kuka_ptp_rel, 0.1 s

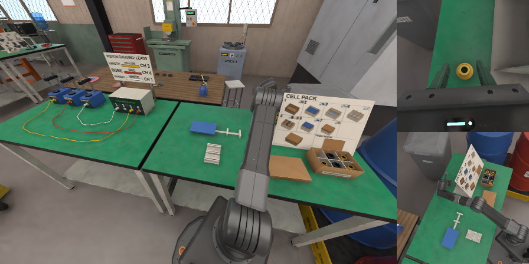R joints -18 69 31 -37 71 82, 858 65 82, 35 -49 -80, -82 -58 0, 53. Torso joints 405. Base. Camera -101 51 602, 58 44 -68, 60 -80 0

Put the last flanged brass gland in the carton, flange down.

PTP_REL {A1 0.09, A2 0.03, A3 0.79, A4 -0.17, A5 -0.70, A6 0.45}
